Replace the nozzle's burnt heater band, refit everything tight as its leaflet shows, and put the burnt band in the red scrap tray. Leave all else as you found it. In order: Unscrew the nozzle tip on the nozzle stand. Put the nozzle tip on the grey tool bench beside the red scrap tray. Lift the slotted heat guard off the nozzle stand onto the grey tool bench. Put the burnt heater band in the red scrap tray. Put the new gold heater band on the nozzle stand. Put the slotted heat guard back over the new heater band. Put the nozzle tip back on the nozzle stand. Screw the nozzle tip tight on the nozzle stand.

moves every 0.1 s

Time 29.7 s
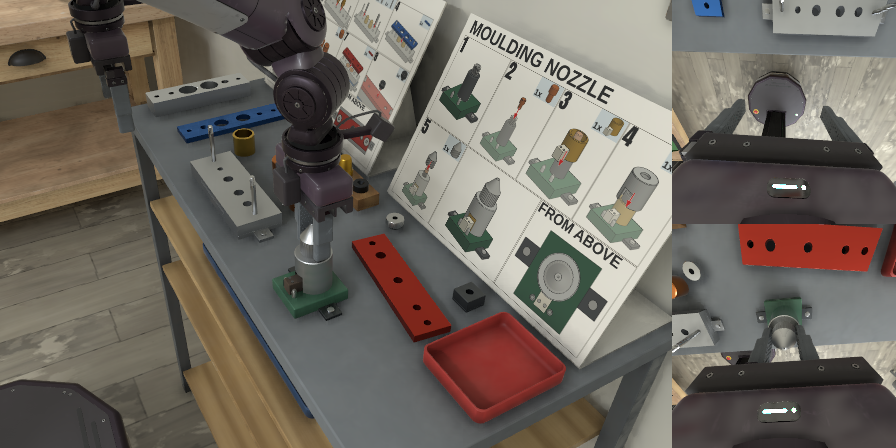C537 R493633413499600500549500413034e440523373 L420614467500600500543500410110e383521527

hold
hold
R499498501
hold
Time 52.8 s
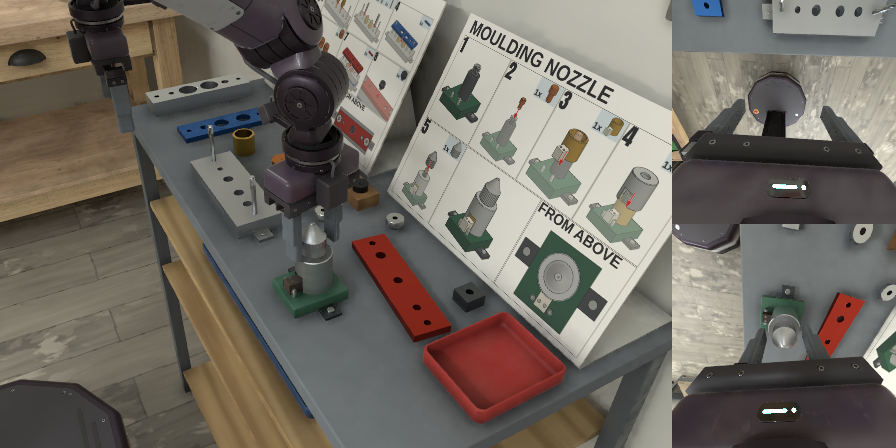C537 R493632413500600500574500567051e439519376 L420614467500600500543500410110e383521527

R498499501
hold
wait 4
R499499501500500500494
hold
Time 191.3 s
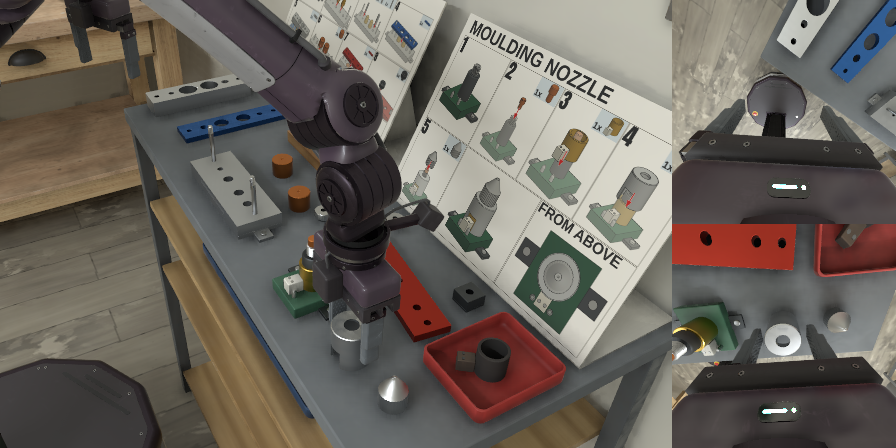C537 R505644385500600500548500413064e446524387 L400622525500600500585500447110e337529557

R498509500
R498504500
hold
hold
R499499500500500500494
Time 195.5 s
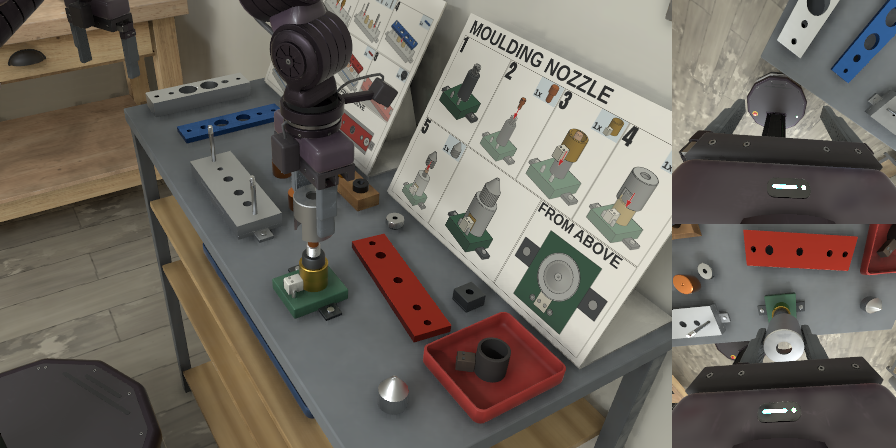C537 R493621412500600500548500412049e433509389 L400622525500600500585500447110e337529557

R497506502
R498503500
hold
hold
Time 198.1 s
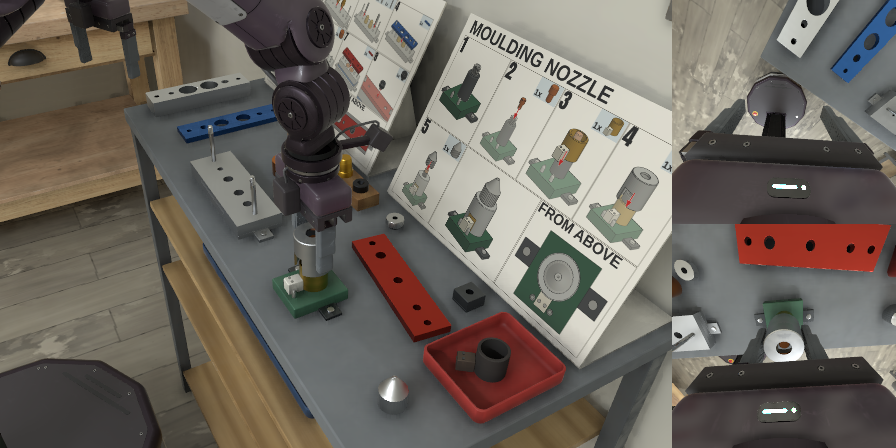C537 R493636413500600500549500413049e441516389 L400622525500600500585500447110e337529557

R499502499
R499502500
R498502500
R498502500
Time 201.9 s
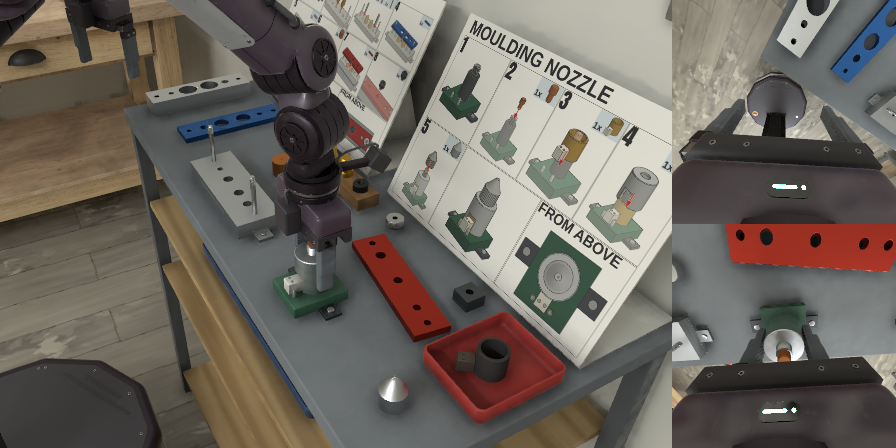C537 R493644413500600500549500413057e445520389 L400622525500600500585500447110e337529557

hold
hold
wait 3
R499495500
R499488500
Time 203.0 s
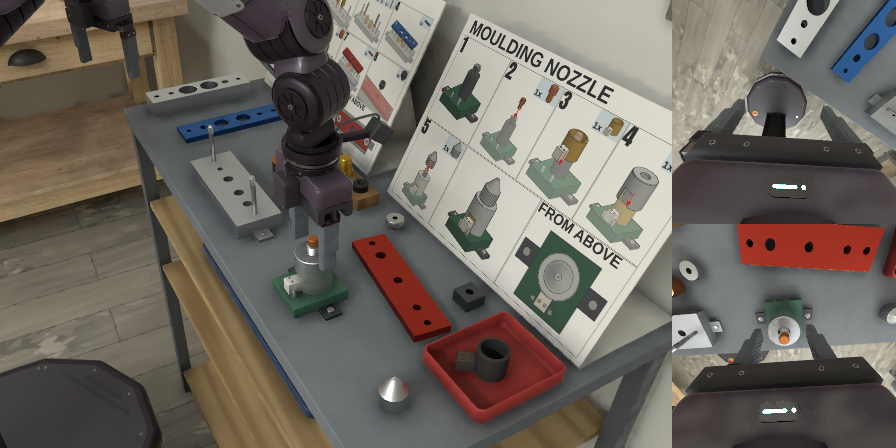C537 R493632413500600500549500413063e438514389 L400622525500600500585500447110e337529557

R501474495501494500500
R503485490500490500500
R505493486500487500500
R506498484500484500503
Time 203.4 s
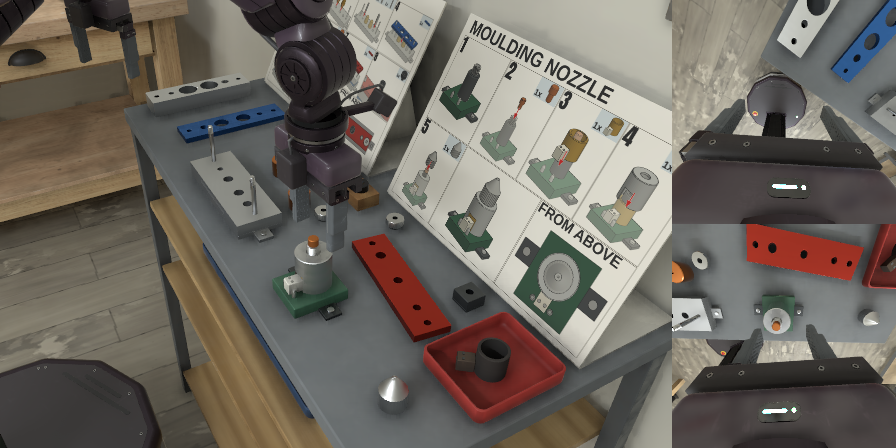C537 R495624409500600500561500421063e434509390 L400622525500600500585500447110e337529556

R506500484500483500500
R506499484500484500500
R506498484500484499500
R506499485500484499494
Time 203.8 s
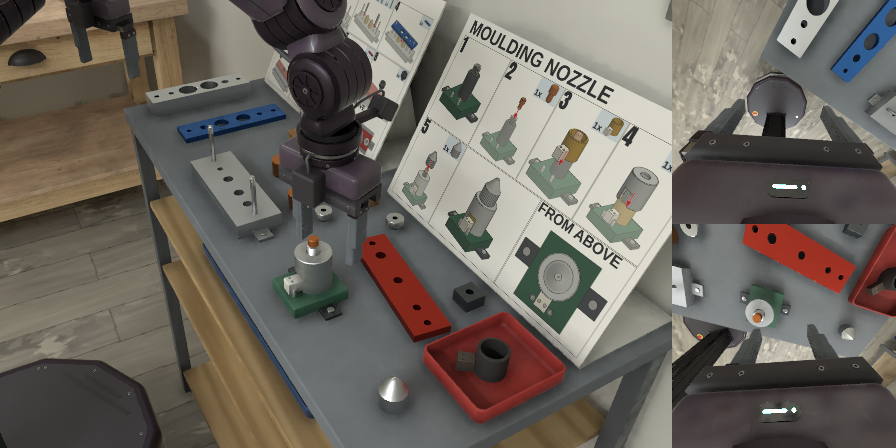C537 R498624402500600500579500439066e436508393 L400622525500600500585500447110e337529557

R506499484500484500500
R506499484500484500500
R507500484500484500500
R507501484499484500494
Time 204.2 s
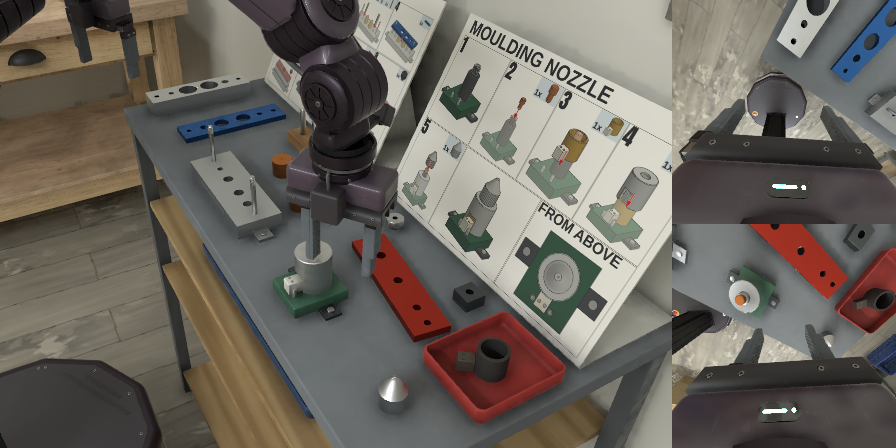C537 R502625395500600500592501461060e438508395 L400622525500600500585500447110e337529557

R507503483500484499496
R507505482500484499497
R508505481500483500500
R508506481500483500500
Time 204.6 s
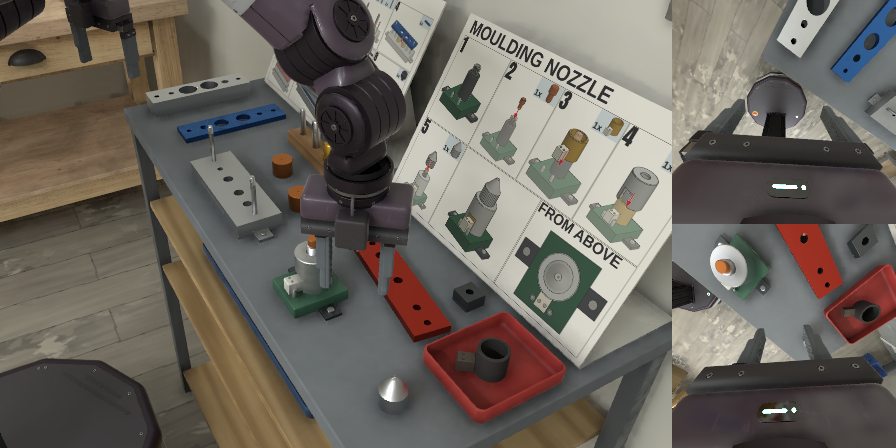C537 R506627387500600500599500486054e442510397 L400622525500600500585500447110e337529557

R508506482500484499500
R508506482500484499497
R508506481500484500500
R508506481500484500500
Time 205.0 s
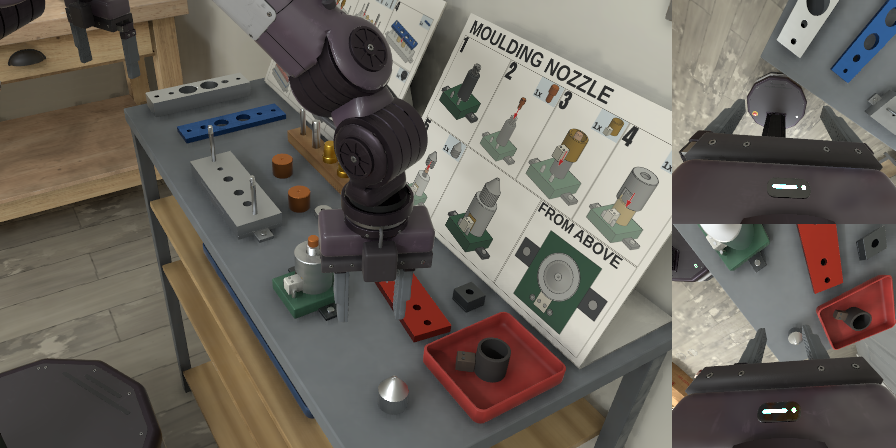C537 R510630380500600500600500508051e447513398 L400622525500600500585500447110e337529557

R508506481499484500500
R508506482499484499500
R507507482500485499500
R507509483500486500503
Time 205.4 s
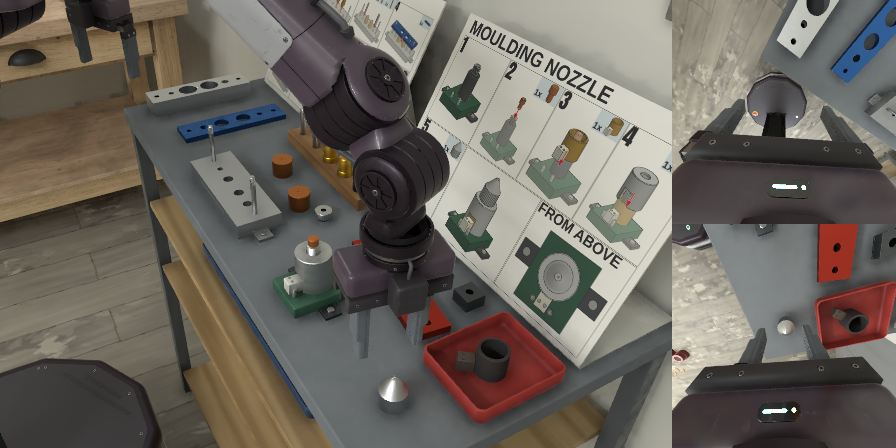C537 R515633371500600500594500535051e452518398 L400622525500600500585500447110e337529557

R504518488500490500500
R502527494500495499500
R500529498500498499500
R499526500500500500503
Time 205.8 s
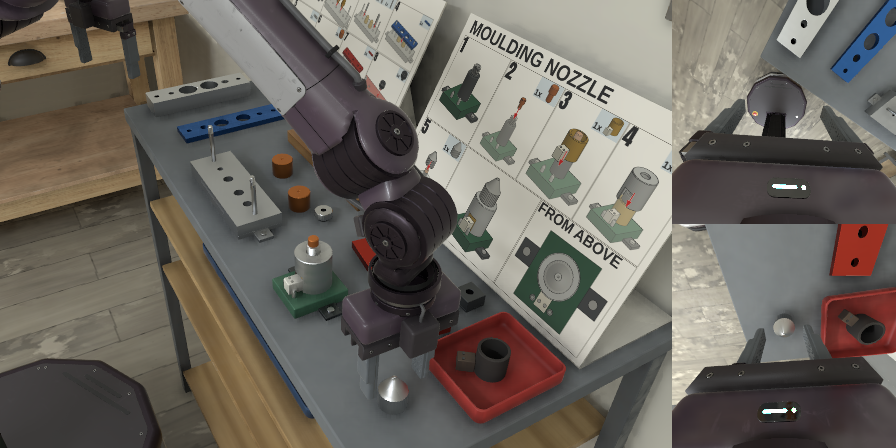C537 R516644367500600500589500545054e457527397 L400622525500600500585500447110e337529557

R498519500500500500495
R498512500e503511495
hold
R499500500500500499506
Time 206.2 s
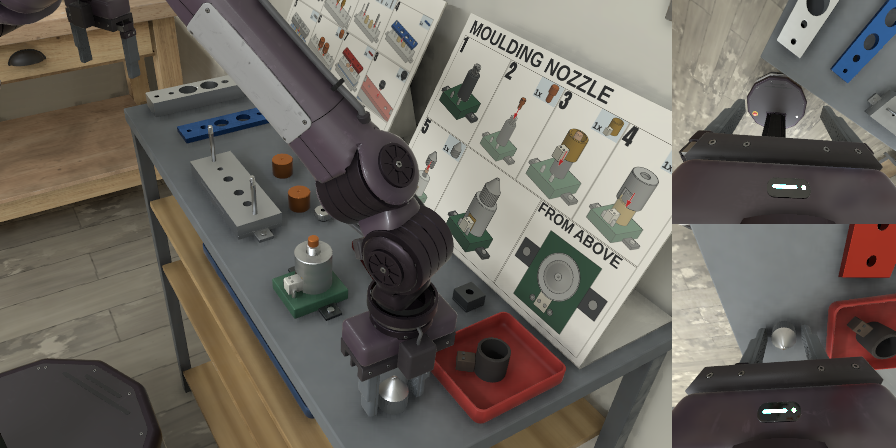C537 R516650367500600500589500545049e458531395 L400622525500600500585500447110e337529557

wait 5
R498499500500500500494
hold
hold
hold
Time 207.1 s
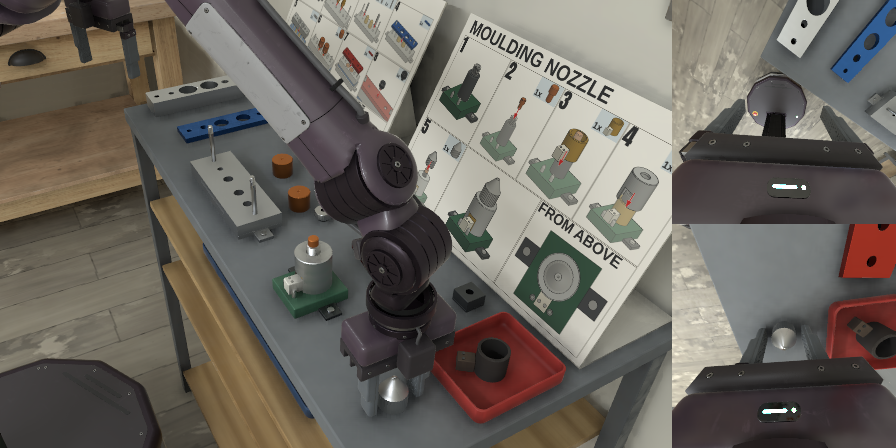C537 R516651368500600500589500545049e458531395 L400622525500600500585500447110e337529557

hold
R499499499500500500494
hold
R498499500500500500494
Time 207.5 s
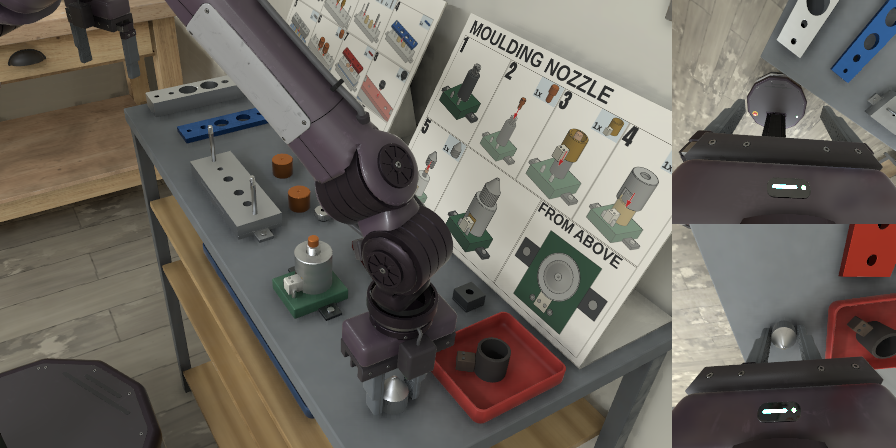C537 R516651367500600500589500545037e458531395 L400622525500600500585500447110e337529557

hold
R499499500500500500494
hold
hold
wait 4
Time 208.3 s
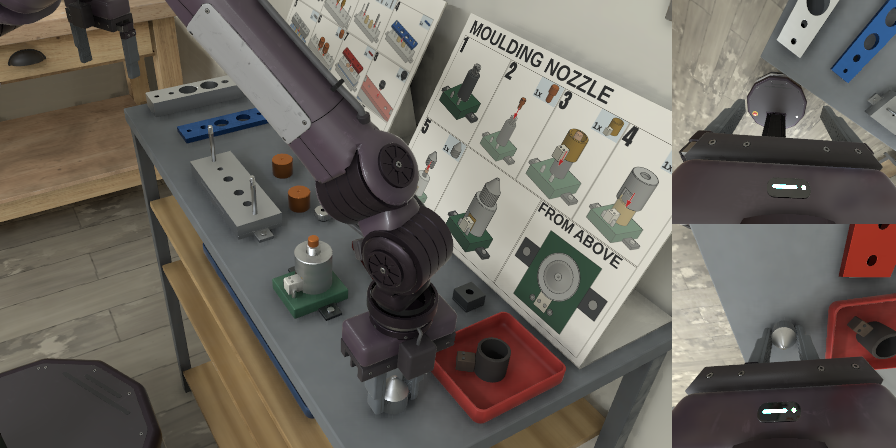C537 R516651367500600500589500545033e458531395 L400622525500600500585500447110e337529557

R499495500
R499489500
R498482499
R498475500
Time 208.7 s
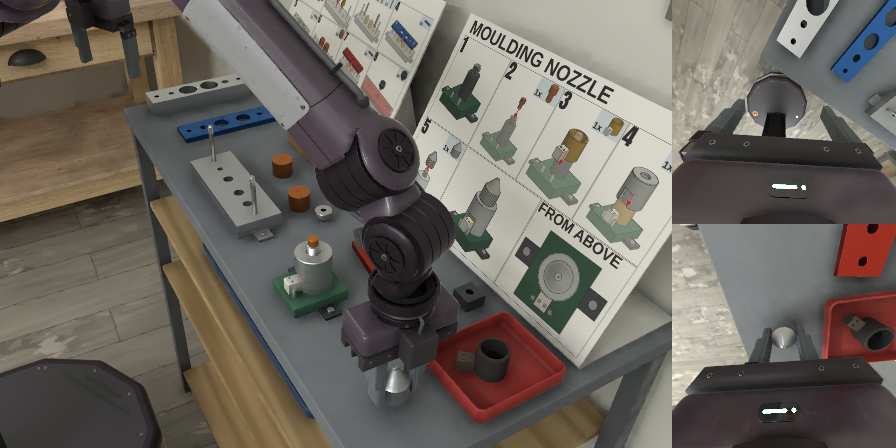C537 R516645367500600500589500545033e457528396 L400622525500600500585500447110e337529557

R498470501
R497469502500501500500
R494474509
R490480516
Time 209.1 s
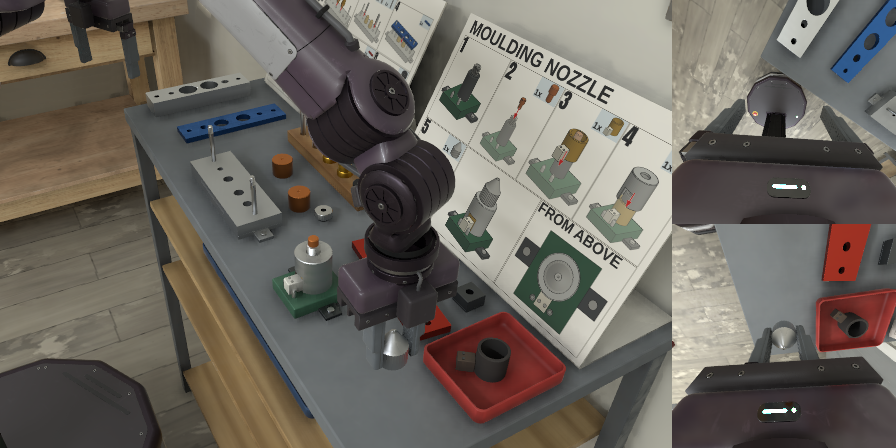C537 R515634371500600500590500544033e453520398 L400622525500600500585500447110e337529557

R487483522
R486485525
R485486526
R485486525
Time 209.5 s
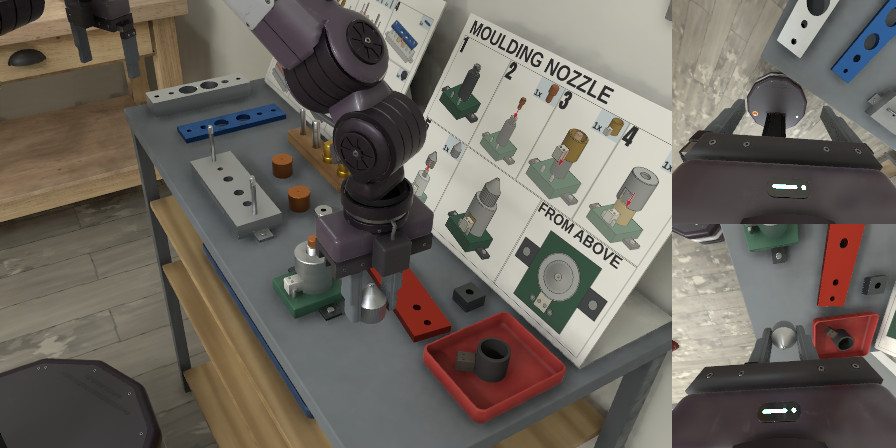C537 R509628382500600500590500544033e447510402 L400622525500600500585500447110e337529557

R485486526e487486506
R485486526
R485488526
R484490527
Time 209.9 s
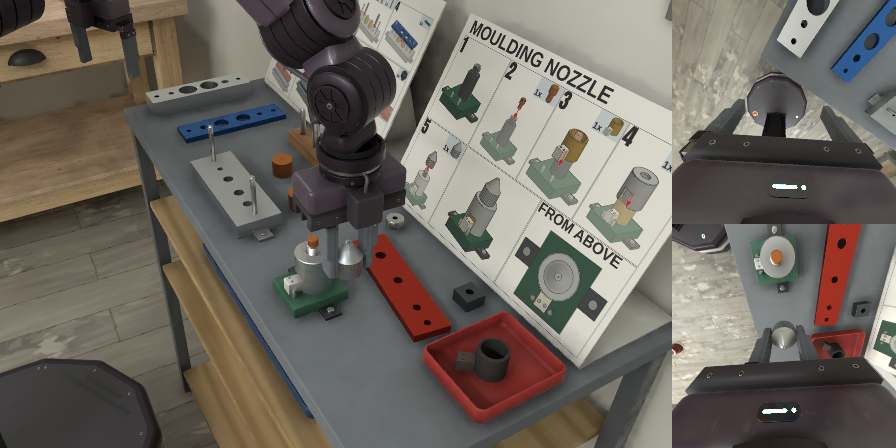C537 R503622394500600500590500544033e441503405 L400622525500600500585500447110e337529557

R484494528
R485498528
R484499529e494497499
R485499528e493501490
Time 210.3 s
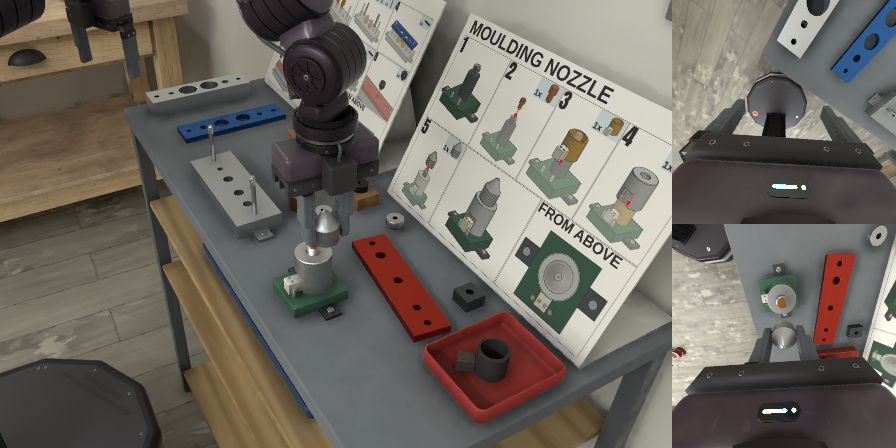C537 R497622405500600500590500544033e436500406 L400622525500600500585500447110e337529557

R488502522e497506486
R491506515e502509487
R494508508
R497507503
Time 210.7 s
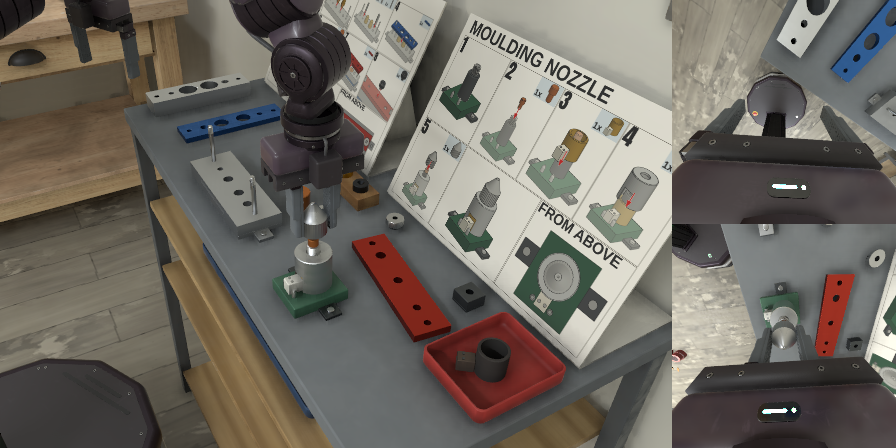C537 R493625412500600500590500544033e436502401 L400622525500600500585500447110e337529557

R498503501
hold
hold
hold
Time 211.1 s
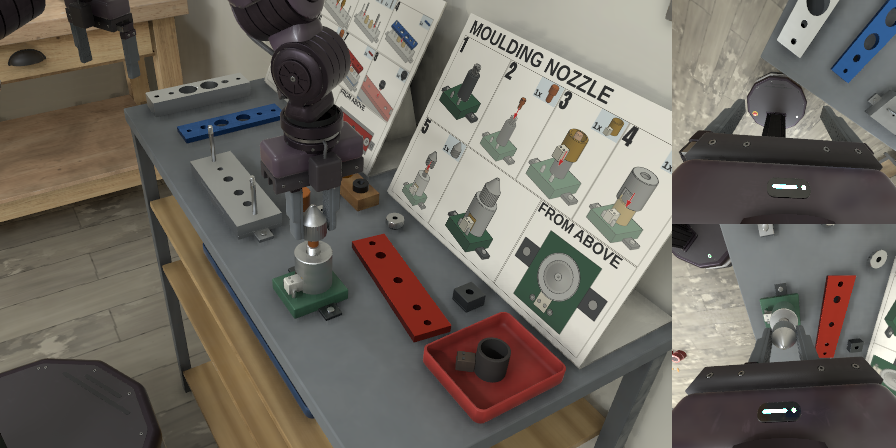C537 R493626413500600500590500544033e436503401 L400622525500600500585500447110e337529557

R499499500
R499500500
R499502500
R499502500
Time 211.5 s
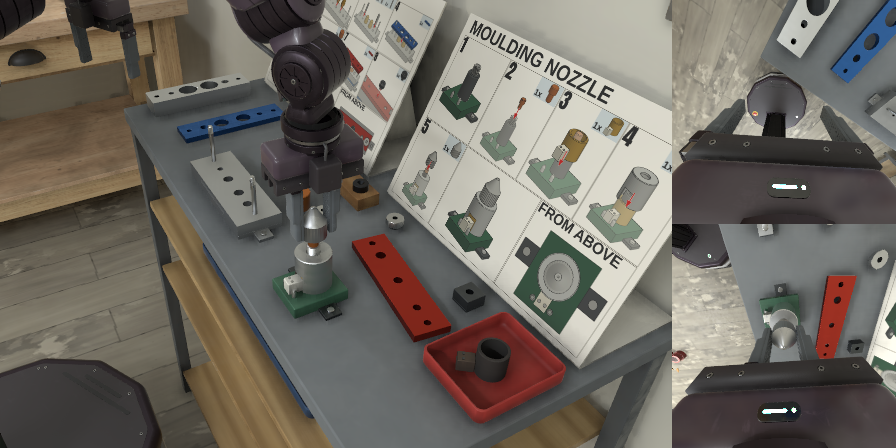C537 R493627413500600500590500544033e437503401 L400622525500600500585500447110e337529557

R498502500
R498502499
R498502499
R499501500
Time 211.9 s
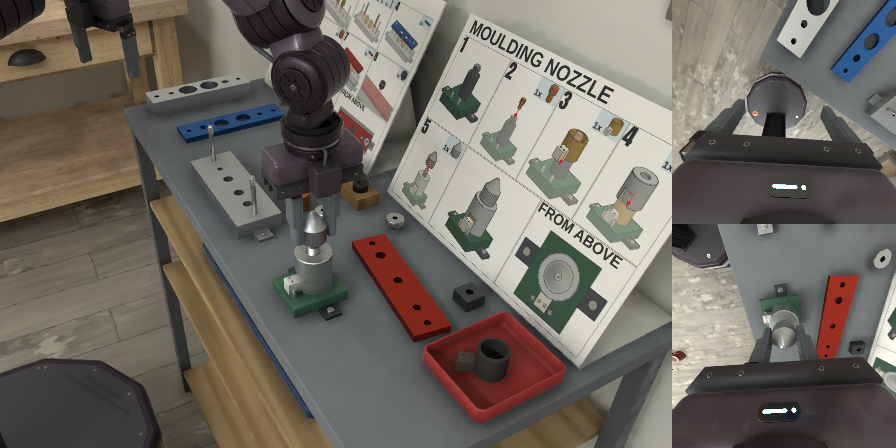C537 R493628413500600500590500544033e438504401 L400622525500600500585500447110e337529557

R499501500
R498502500
R498502500
R499501499
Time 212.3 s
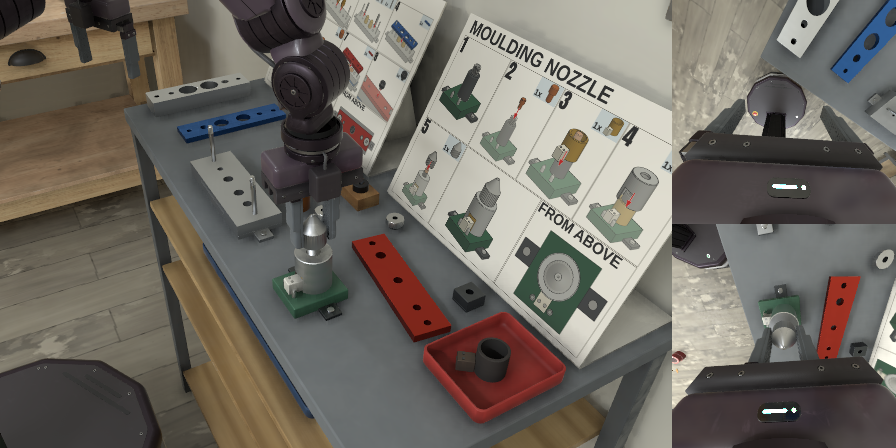C537 R493629413500600500590500544033e439504401 L400622525500600500585500447110e337529557

R499500499
hold
R498500500
R499501500
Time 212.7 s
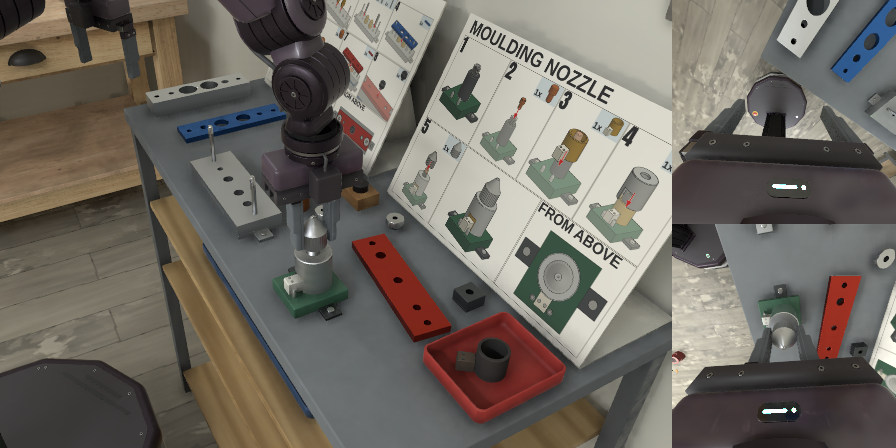C537 R493630413500600500590500544033e439505401 L400622525500600500585500447110e337529557

hold
R499500499
R498500500
R499501500
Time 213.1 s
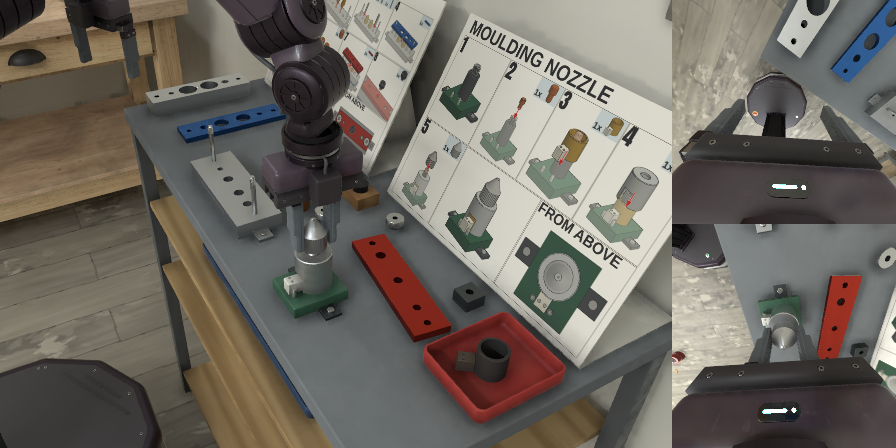C537 R493631413500600500590500544033e439505401 L400622525500600500585500447110e337529557

R499501500
R499500500
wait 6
R499500500
R499501500499501500500
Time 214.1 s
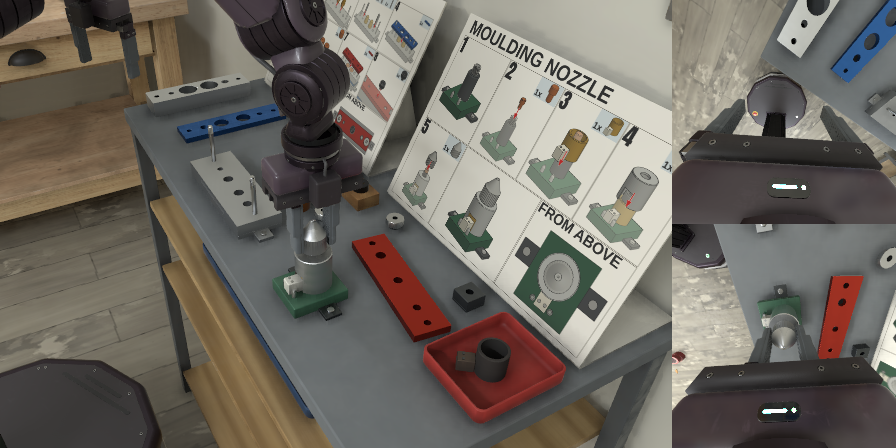C537 R493631413500600500590500544033e440506400 L400622525500600500585500447110e337529556

R499501500499509500500
R499501500500520500500
R499501500500532499500
R499501500500541499500
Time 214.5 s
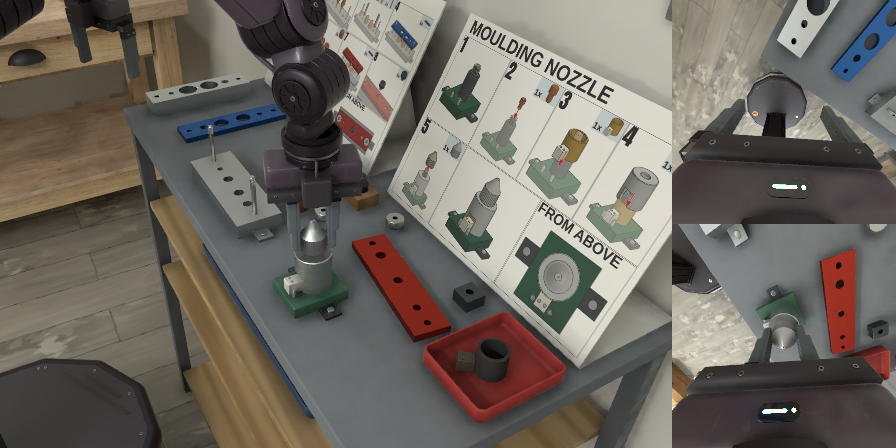C537 R493631413500600499600500508033e440507398 L400622525500600500585500447110e337529556

R499501500500544499500
R499501500500545499500
R499501500500546499500
R499501500500546499500
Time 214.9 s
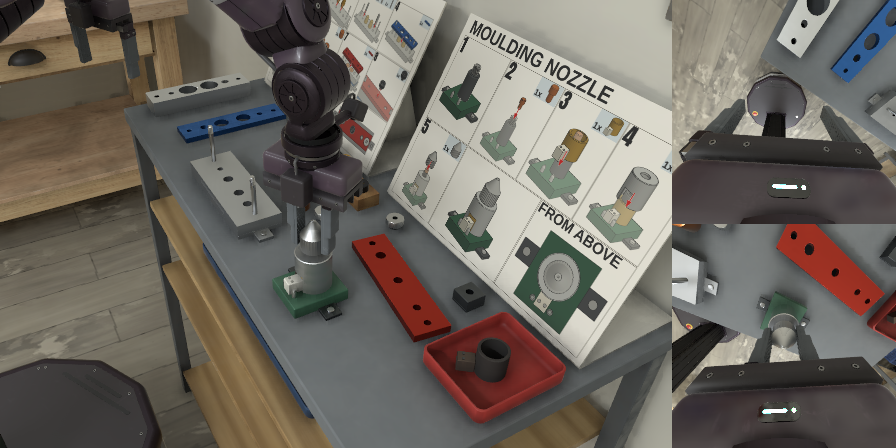C537 R493631413499600499582500442033e439511392 L400622525500600500585500447110e337529556

R499501500500546499500
R499500500500545499500
R499500500500545499500
R499500500500546499500
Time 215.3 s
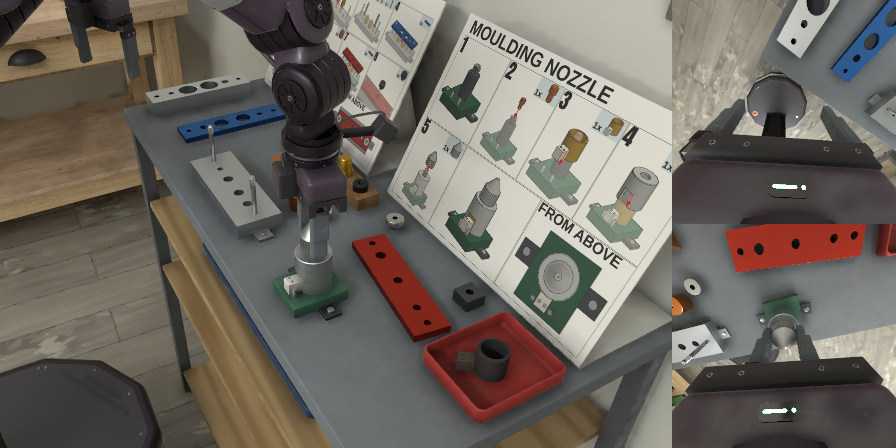C537 R493631413499600500526500403033e438515388 L400622525500600500585500447110e337529557

R499500500500546499500
R499500500500545499500
R499500500500545499500e501514489
R499500500500545499500
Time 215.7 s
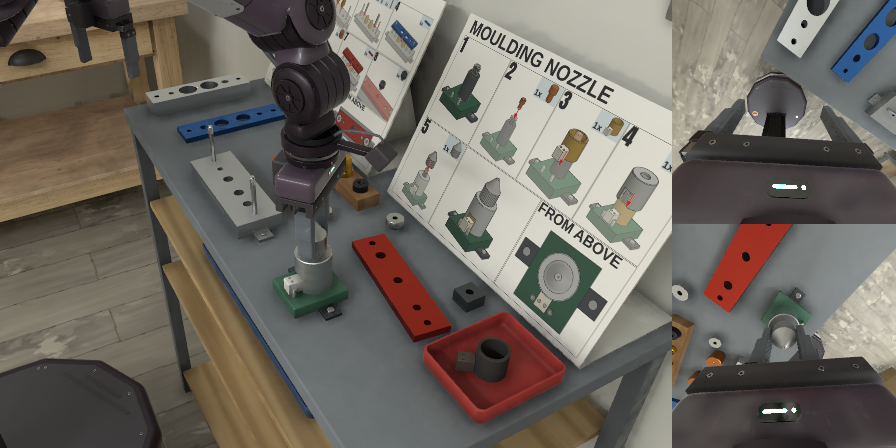C537 R493631413500600500465500406033e437520383 L400622525500600500585500447110e337529557

R499500499500545500500
R499500499500545500500
R499500499500545499500
R499500499500545499500
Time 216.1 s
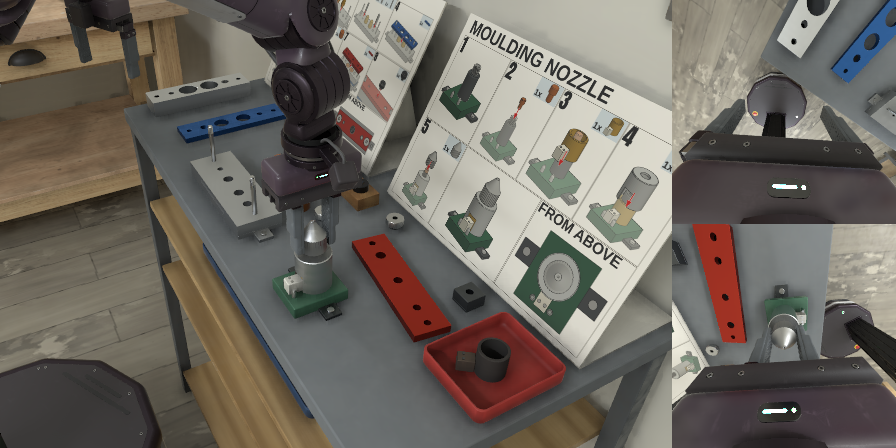C537 R493632413500600500409500458033e437524379 L400622525500600500585500447110e337529557

R499500499500545500500
R499500499500545500500
R499499499500545499500
R499499499500545499500
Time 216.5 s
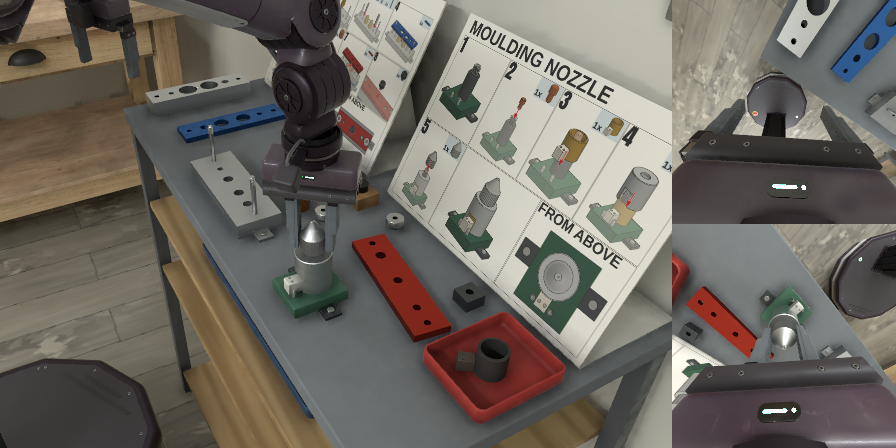C537 R493632413500600500404500527033e436528377 L400622525500600500585500447110e337529557

R499499499500545500500e501513495
R499499499500545499500
R499499499500545499500
R499499499500543500500
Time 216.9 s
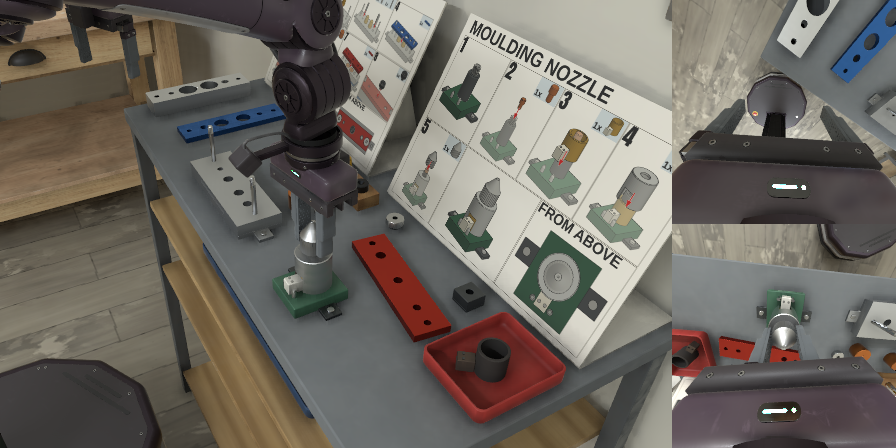C537 R493632413500600500436500577033e436532375 L400622525500600500585500447110e337529556

R499499499500535500500
R499499499500525499500
R499499500500514500500
hold
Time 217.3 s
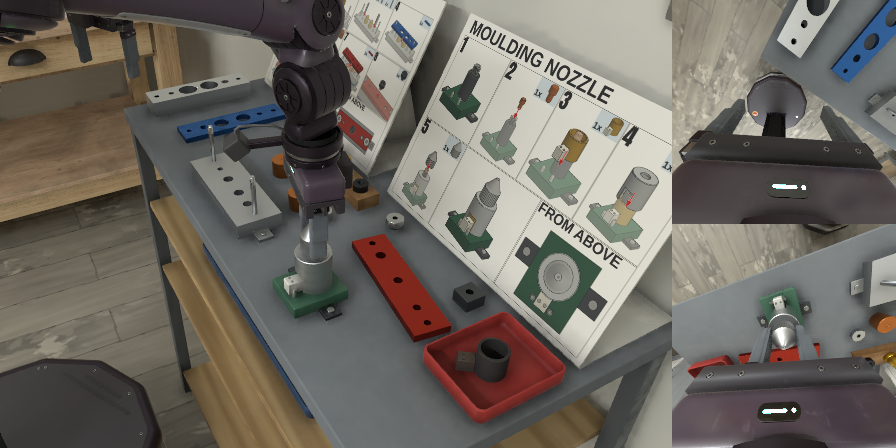C537 R493632413500600500472500596033e436534374 L400622525500600500585500447110e337529557

hold
hold
hold
R499498499
R499497499
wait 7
R498498500
hold
hold
hold
R498499500500500500514
R498499500500500500511
hold
hold
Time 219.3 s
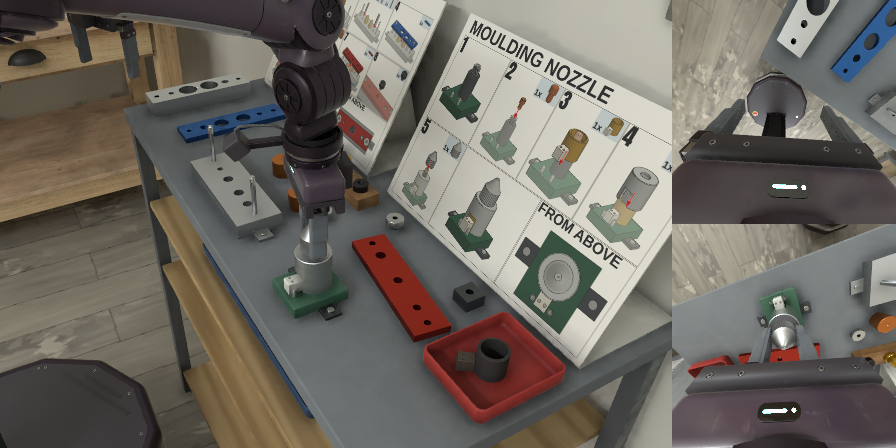C537 R493632413500600500472500596033e436534374 L400622525500600500585500447110e337529557

hold
R499499499
hold
R499500499
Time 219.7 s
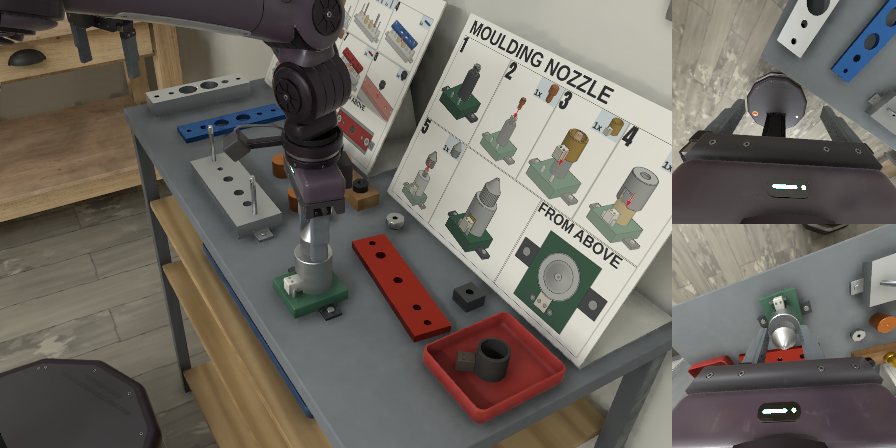C537 R493632413500600500472500596044e436534374 L400622525500600500585500447110e337529557

R499500500500496499500
R499500500500485499500
R498499500500473500500
R498499500500460500500
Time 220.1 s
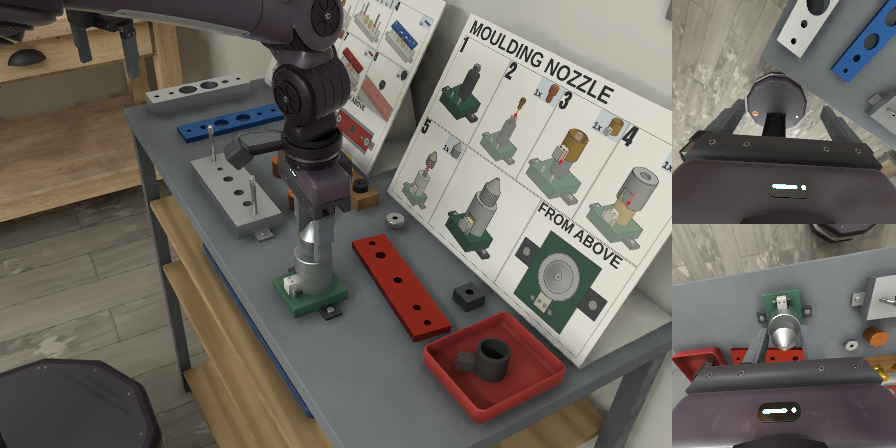C537 R493632413500600500451500587044e436533375 L400622525500600500585500447110e337529557

R499499500500451500500
R499499500500448500500
R499499499500447500500
R498499499500447500500e502492505
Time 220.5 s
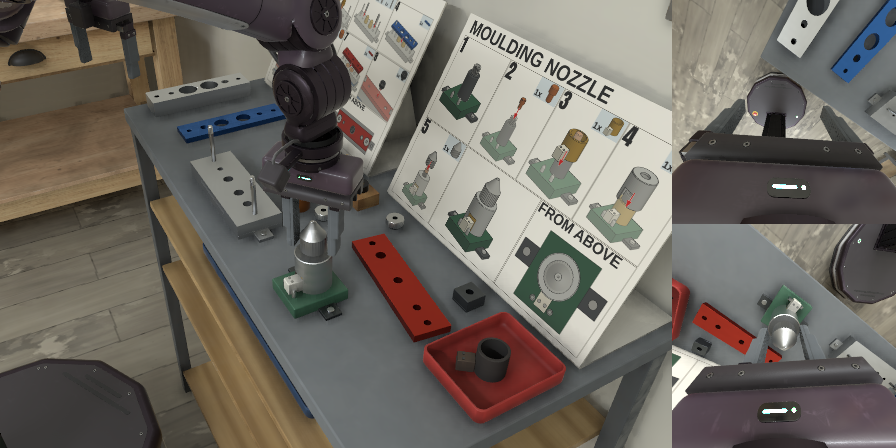C537 R493632413500600500404500526044e437528377 L400622525500600500585500447110e337529557

R498499500500448499500
R499499500500448499500
R499499499500447500500
R499499500500447500500
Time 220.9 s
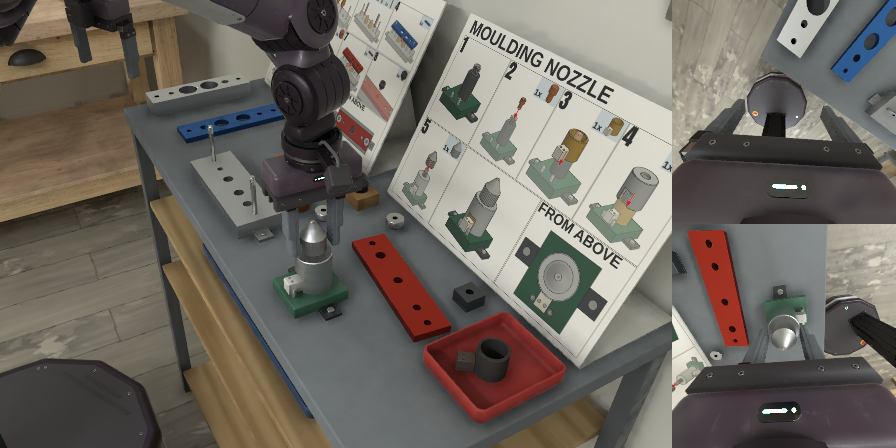C537 R493632413500600500410500457044e437523380 L400622525500600500585500447110e337529557

R499498500500448500500
R498498499500448500500
R498499500500448500500
R499499500500448499500e503492509
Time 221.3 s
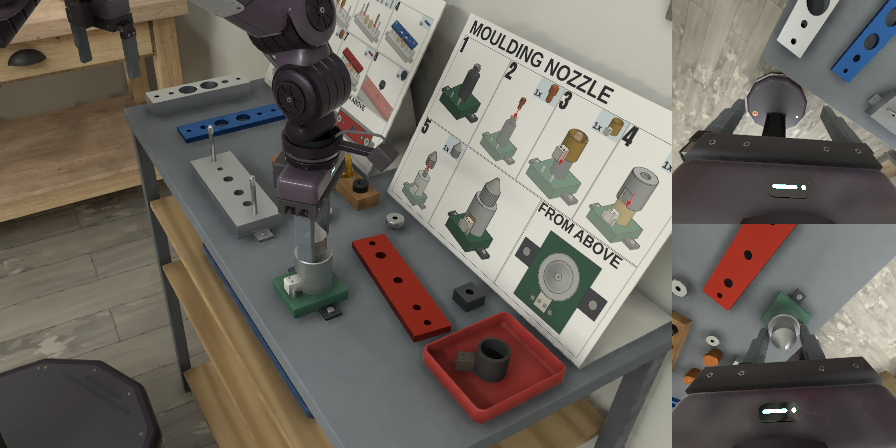C537 R493632413499600500479500402044e438518385 L400622525500600500585500447110e337529557

R499499500500447499500
R498499499500447500500
R498499499500448500500
R499499500500448500500
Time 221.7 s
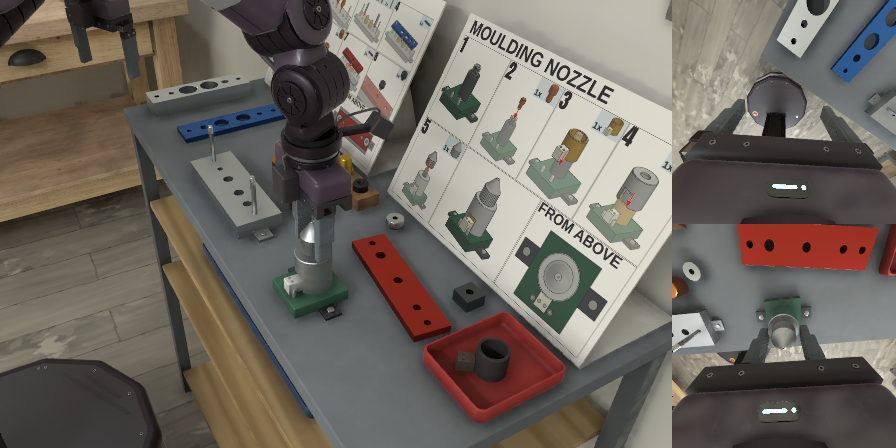C537 R493632413500600500557500418044e438513389 L400622525500600500585500447110e337529557

R499499500500448500500
R499499500500447500500
R499499499500447500500
R498499500500448500500
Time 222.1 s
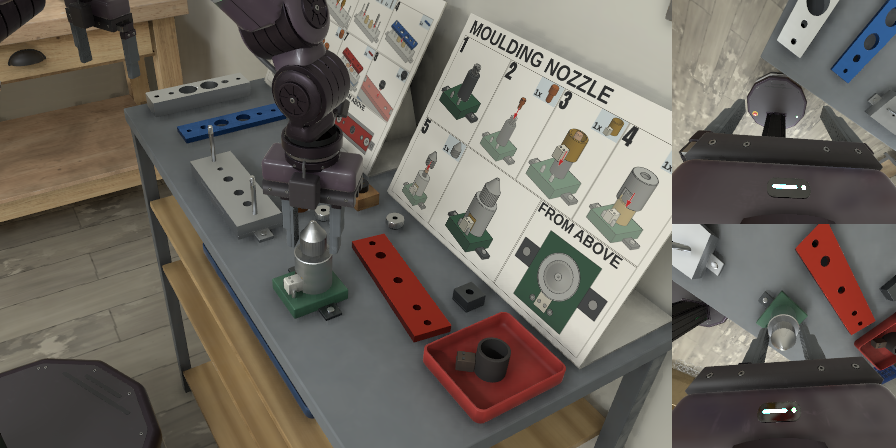C537 R493632413500600499599500485044e440508396 L400622525500600500585500447110e337529557

R498499500500452500500
R499499499500462500500
R499499499500475500500e503499505
R499499499500489500500
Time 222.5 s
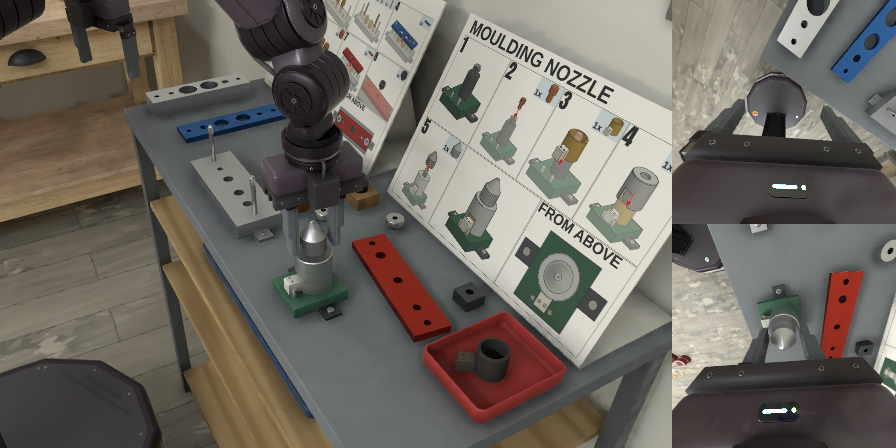C537 R493632413500600499591500542044e440505401 L400622525500600500585500447110e337529557

hold
hold
R498499500500500500494
hold
